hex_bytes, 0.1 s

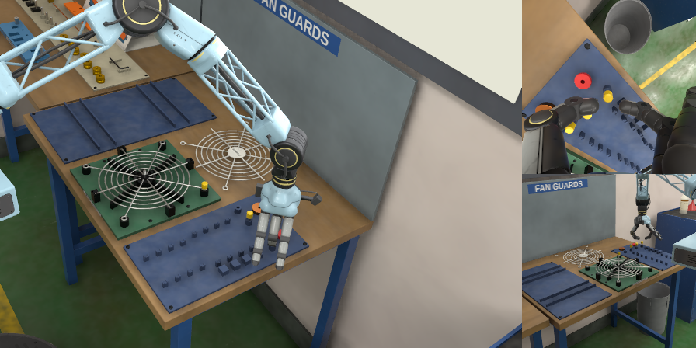R 153 1106 1112, -1 100 -4, -16 -4 -99, 31, tips 0 -28 158, 30 125 157, 0 26 160, -30 123 159. Camera 1164, 7 63 77, 99 -11 0

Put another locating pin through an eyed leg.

8007FE8008008007FFCCF800800800800800800800800800800800800
